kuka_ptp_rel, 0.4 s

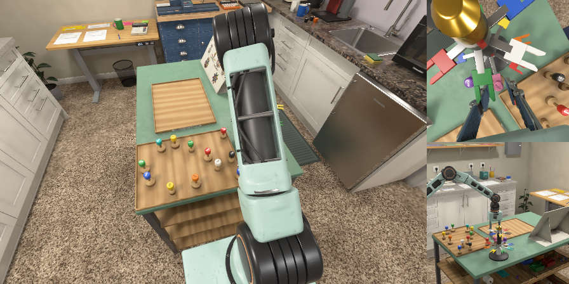R joints 2 47 -19 80 10 55 87, 588 -170 114, -3 -9 -100, -95 32 0, 40. Torso joints 431. Base. Head -15 50. Camera -6 115 703, 62 -17 -77, -26 -97 0

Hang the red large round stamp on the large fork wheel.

PTP_REL {A1 -1.83, A2 -1.26, A3 -0.19, A4 -0.05, A5 -0.36, A6 1.38, A7 1.28}
